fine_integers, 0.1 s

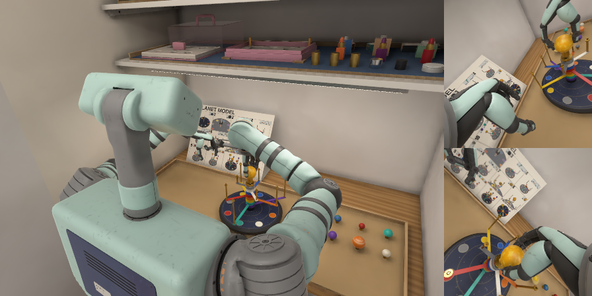R 506 41 197, -10 1 -99, 99 0 -10, 37, tips 12 13 105, 20 63 105, 6 63 106. L 530 237 196, -8 -15 -98, -87 50 0, 32, tips 13 -9 105, 13 -69 105, 5 -36 63. Base. Camera -220 -345 737, 72 50 -48, 54 -84 -6
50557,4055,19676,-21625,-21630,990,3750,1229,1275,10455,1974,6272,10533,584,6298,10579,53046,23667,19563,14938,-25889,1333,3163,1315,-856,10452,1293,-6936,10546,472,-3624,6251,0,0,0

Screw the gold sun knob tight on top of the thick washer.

50615,4003,19610,-21620,-21652,1022,2296,1332,3026,10155,1875,5773,10433,535,5599,10329,53091,23631,19550,14939,-25890,1322,3167,1321,-865,10454,1295,-6954,10547,470,-3625,6263,6,23,0
